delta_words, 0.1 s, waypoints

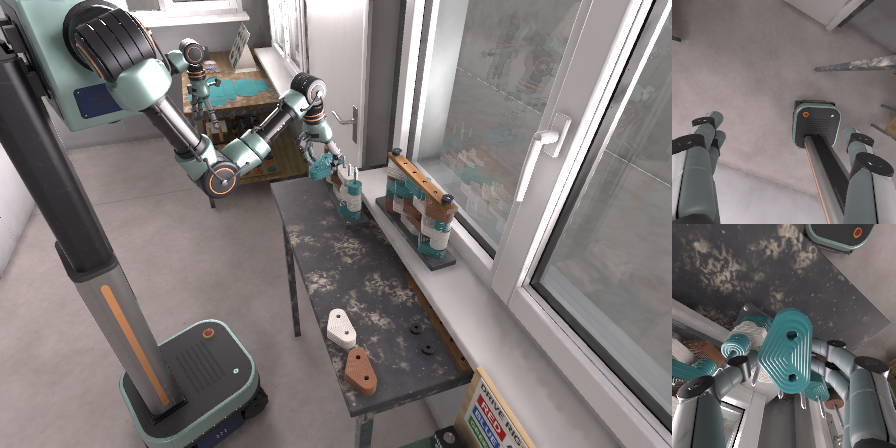R -39 587 1019, 13 98 13, -84 4 55, 52, tips 0 -35 145, 12 34 146, -12 34 147. L -478 605 1379, 0 100 0, 65 0 -76, 126, tips 0 75 145, 12 -74 147, -12 -74 147. Base. Camera 782, 0 62 78, 100 0 0

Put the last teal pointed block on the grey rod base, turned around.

R right 1 up 15 away 31 tipnear 1 ccw 14 tipright 2 close 15t500523494i500482496m500482496 L right 0 tipaway 0 B500500500
